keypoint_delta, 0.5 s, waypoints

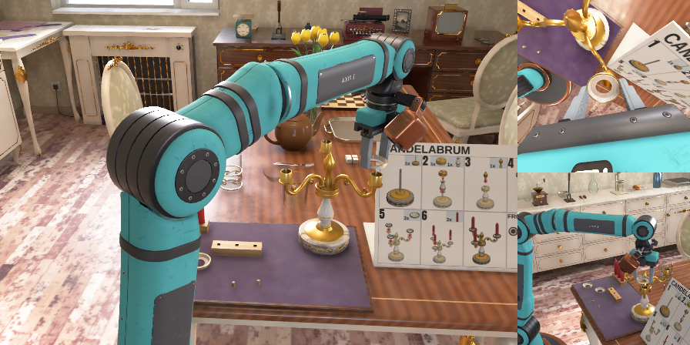R 256 451 941, -1 100 0, 76 1 66, 55. Camera 730, 0 46 89, 100 0 0

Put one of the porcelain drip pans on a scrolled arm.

R508514501508501507493500494
